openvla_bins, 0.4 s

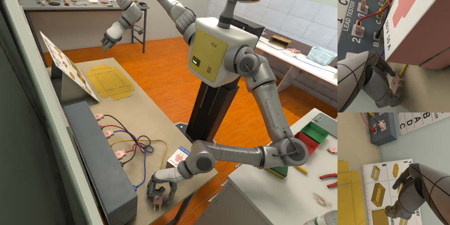R -338 -353 955, -63 42 65, -34 61 -72, 30, tips 13 19 134, 16 83 135, 7 47 80, -11 43 71. L -39 319 643, -25 95 16, 96 26 -8, 33, tips 13 -17 134, 16 -85 135, 7 -47 80, -11 -43 71. Base. Camera 686, 14 -73 -67

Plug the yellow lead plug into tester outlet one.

128 128 128 128 128 128 73 128 128 128 128 128 128 128 128 128 128 128 128 128 128 128 128 128 128 63 129 125 128 128 133 128 128 128 128 128 128 128 128 128 128
